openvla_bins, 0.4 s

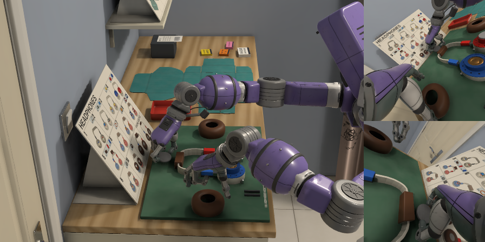R -58 119 1778, -9 82 57, -65 38 -66, 26, tips 17 19 106, 17 76 107, 6 44 65, -10 42 58. L 73 186 1534, 0 87 50, 85 26 -45, 96, tips 15 12 123, 23 -104 125, 7 -106 125, -10 -41 66. Base. Camera 988, -3 -87 -48

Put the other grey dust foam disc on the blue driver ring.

133 107 115 124 132 125 29 128 128 128 128 128 128 128 128 128 128 128 128 128 128 128 128 128 128 255 128 128 128 128 128 128 128 128 128 128 128 128 128 128 128
